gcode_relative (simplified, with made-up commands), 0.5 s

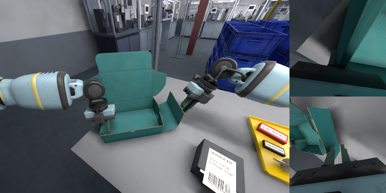R 516 -176 101, -11 46 -88, 15 -87 -47, 20. L 456 178 20, -27 -5 -96, 17 -99 0, 9. Base. Head 0 41. Camera 221 -1 435, 75 0 -66, 0 -100 0

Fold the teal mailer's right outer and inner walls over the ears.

T1 G91 G1 X-9.6 Y59.2 Z24.7 A-5.7 B5.0 C0.1 S65.5
T2 G91 G1 X0.0 Y0.0 Z0.0 A0.0 B0.0 C0.0 S0.5
M100 (base) 0.0 -0.2 0.0
